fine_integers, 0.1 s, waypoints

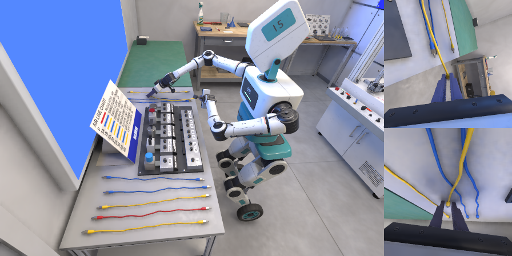R 711 -453 18, 62 -34 -71, 48 88 0, 23. L 322 -376 31, 3 -87 -49, -8 -49 87, 11. Base. Camera 587 862 816, -13 -75 -65, -99 12 6
71132,-45253,1759,5807,23007,-2453,2254,32170,-37618,3100,20826,-669,797,1124,0,0,0

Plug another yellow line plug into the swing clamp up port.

71147,-45264,1640,5806,22987,-2435,1556,32163,-37559,3159,20800,-784,953,0,-1,-4,-2
